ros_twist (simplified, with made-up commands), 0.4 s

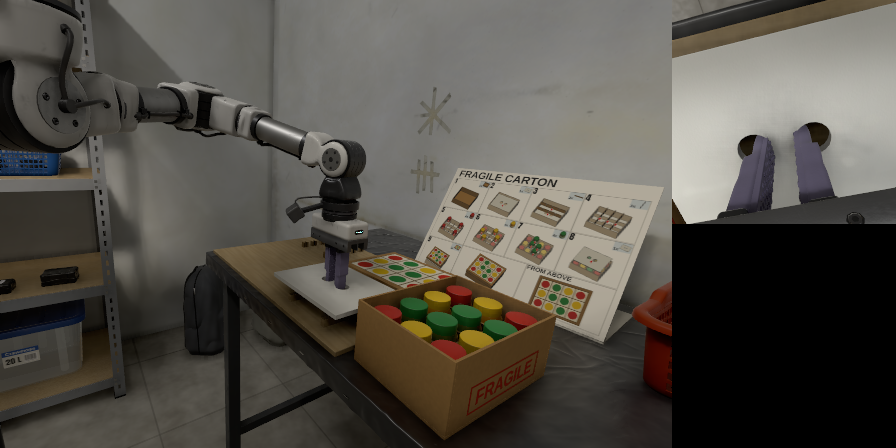R 656 -70 58, 0 0 -100, -3 100 0, 17. Base. Camera 300 -546 302, 58 79 -22, 81 -58 6

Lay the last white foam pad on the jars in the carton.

twist: {linear: {x: -0.001, y: -0.001, z: 0.128}, angular: {x: 0.00, y: 0.00, z: 0.00}}
gripper: {position: 0.000}
cmd_vel: {linear: {x: 0.000, y: 0.000}, angular: {z: 0.000}}
